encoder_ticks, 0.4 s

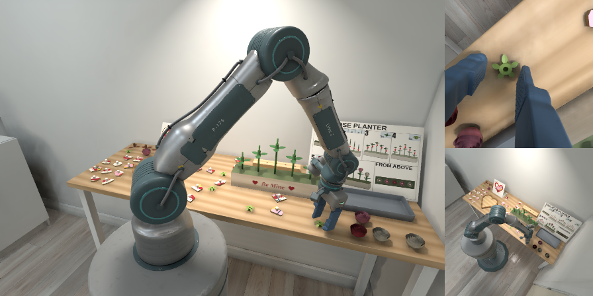R joints 58 39 109 18 34 -17, 342 -418 31, 14 10 -99, 81 55 17, 44. Torso joints 156. Base. Camera -380 -281 600, 87 25 -41, 27 -96 -2
2708,2492,3283,2251,2436,1852,44,156,0,0,2048

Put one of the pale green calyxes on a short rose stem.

2712,2510,3286,2260,2418,1831,37,156,0,0,2048
